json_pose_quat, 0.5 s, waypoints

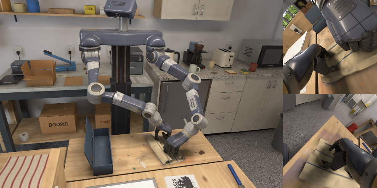R 428 190 17, 1 -6 -100, -7 100 -6, 28, tips 15 17 124, 15 76 125, 6 44 74, -10 41 66, -21 39 60. L 552 200 17, 0 -9 -100, -6 99 -9, 20, tips 15 -22 124, 15 -71 125, 7 -43 74, -10 -40 66, -21 -39 59. Base. Camera 1336 -169 777, -87 21 -44, 21 98 5
{"right": {"position": [0.428, 0.190, 0.017], "rotation": [0.003, -0.033, 0.999, -0.032], "gripper": 0.028, "thumb": [0.015, 0.017, 0.124], "index": [0.015, 0.076, 0.125], "middle": [0.006, 0.044, 0.074], "ring": [-0.010, 0.041, 0.066], "little": [-0.021, 0.039, 0.060]}, "left": {"position": [0.552, 0.200, 0.017], "rotation": [0.001, 0.031, -0.999, 0.043], "gripper": 0.020, "thumb": [0.015, -0.022, 0.124], "index": [0.015, -0.071, 0.125], "middle": [0.007, -0.043, 0.074], "ring": [-0.010, -0.040, 0.066], "little": [-0.021, -0.039, 0.059]}, "base": [0.000, 0.000, 0.000]}

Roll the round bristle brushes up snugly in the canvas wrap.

{"right": {"position": [0.427, 0.195, 0.015], "rotation": [-0.001, -0.033, 0.999, -0.029], "gripper": 0.040, "thumb": [0.015, 0.011, 0.124], "index": [0.015, 0.090, 0.125], "middle": [0.007, 0.043, 0.075], "ring": [-0.010, 0.040, 0.067]}, "left": {"position": [0.552, 0.200, 0.016], "rotation": [0.001, 0.031, -0.999, 0.044], "gripper": 0.024, "thumb": [0.015, -0.019, 0.124], "index": [0.015, -0.072, 0.126]}}
